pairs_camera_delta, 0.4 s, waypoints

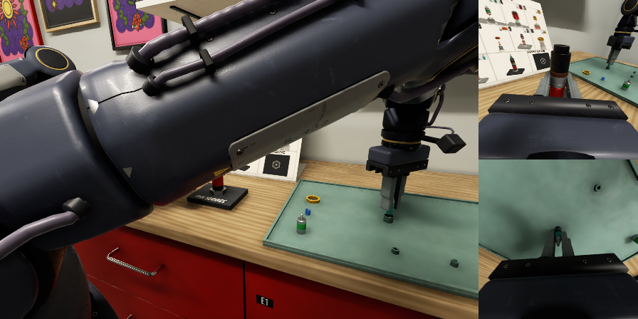R 313 90 502, 2 96 28, -93 12 -34, 12. L -56 26 640, 92 -13 36, 39 25 -89, 29. Base. Camera 288, -3 -96 -29

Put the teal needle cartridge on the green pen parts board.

R: position x=+2 y=+7 z=+3 grip=-10 | L: position x=+0 y=+0 z=+0 rotation rx=+0.1 ry=+0.0 rz=-0.1 grip=-28 | base forward=+0 left=+0 turn_left=+0.0
